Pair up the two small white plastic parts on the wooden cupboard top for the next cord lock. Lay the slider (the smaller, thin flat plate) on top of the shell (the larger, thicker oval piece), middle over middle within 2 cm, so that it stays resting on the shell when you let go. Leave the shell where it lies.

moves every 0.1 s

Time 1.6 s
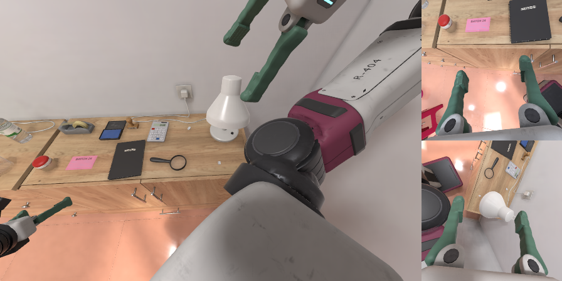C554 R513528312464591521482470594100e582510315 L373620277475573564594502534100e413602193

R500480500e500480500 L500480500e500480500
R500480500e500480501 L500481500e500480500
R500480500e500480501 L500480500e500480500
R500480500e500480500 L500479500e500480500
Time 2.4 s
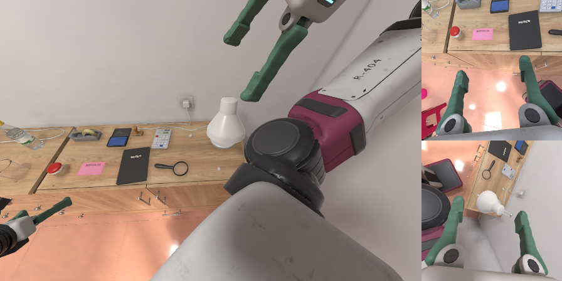C554 R513528312463591521482470594100e582510315 L373620277475573563594502534100e413602193

R500481499e500481501 L500481500e501480500
R500481499e500480501 L500481500e501480500
R500481500e500480502 L500481500e501480500
R500483500e499482505 L500483500e502481500
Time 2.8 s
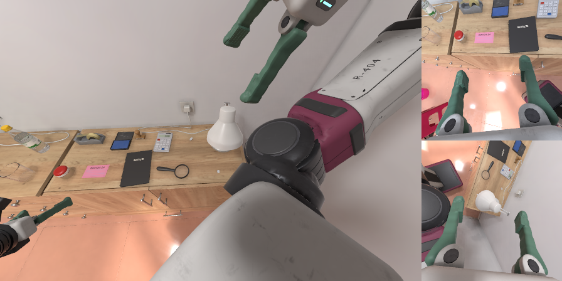C554 R513529312464591521482470594100e582510316 L373620277475573564594502534100e413602193

R500487500e498486508 L500487500e503484500
R500492501e499491505 L500492500e502490500
Re500497501 L500496500
R500499500
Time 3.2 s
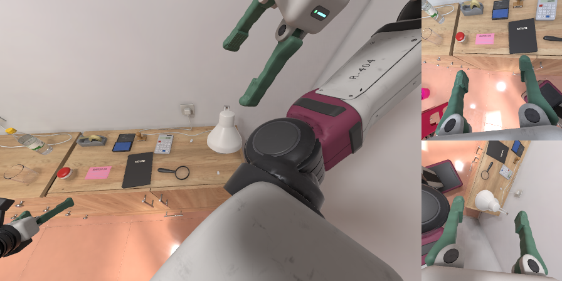C554 R513530312463591521482470594100e581510318 L373622277475573563594502534100e414602193

hold
hold
hold
R498505511498502498460
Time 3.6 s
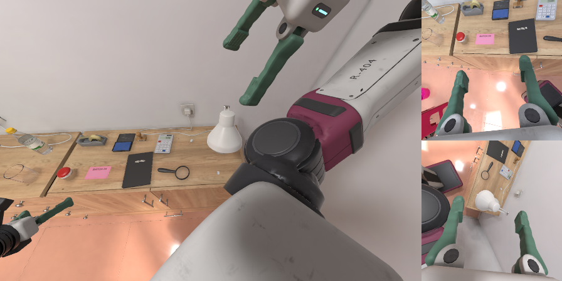C554 R513530313464591521482471594100e581510318 L373621277475573564594502534100e414602193

R495511524496505495460
R493519537495507493460
R492524545494509492500
R494527548494510492500
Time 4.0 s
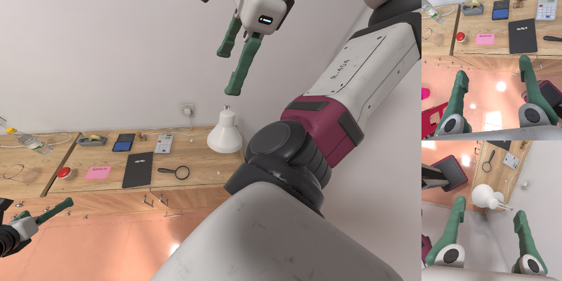C554 R510539329477596515490482598091e577512325 L373621277475573563594502534100e414602193

R498528547495509493460
R502528545495508495460
R504528545495508497460
R507529545494508498460
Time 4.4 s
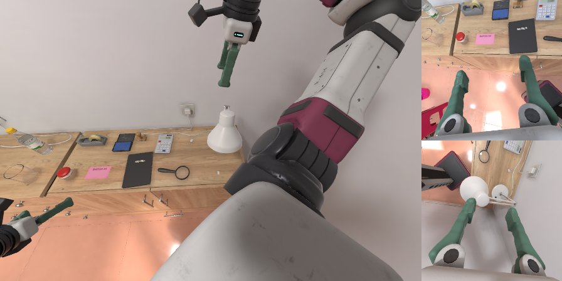C554 R511552349485599508502493600056e573517332 L373621277475573564594502534100e414602193

R509530545494508500460
R511531544494509502460e500524514
R513531541493508503466e501523509
R514528532494507503500e503506499
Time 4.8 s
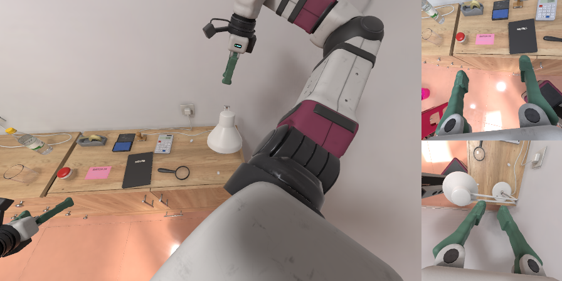C554 R516566367482598497513505599020e573528336 L373622277475573563594502534100e414602193

R514523525496506503500e503496495
R514520522498506504500e503508502
R513520520498506505500e503506500
R513522520498507505500e502497497 L500500500
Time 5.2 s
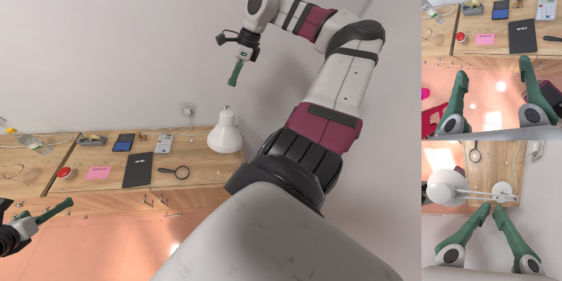C554 R522576377475597493522512597007e575530336 L373621277475573564594502534100e414602193

R515522521499507505500e504507499
R516522519499507505500e506513500
R517523516500507505500e504503497
R518524515501508505500e505505497
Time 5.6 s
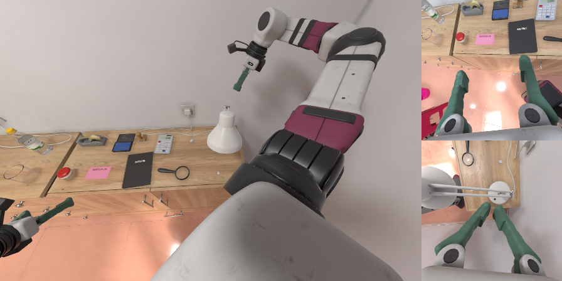C554 R530587384467594495531516594007e577532335 L373622277475573563594502534100e414602193

R517524513501508506500e507510497
R516525510502507506500e505502495
R517526509502508505500e507501494
R517525508502508505500e510508493
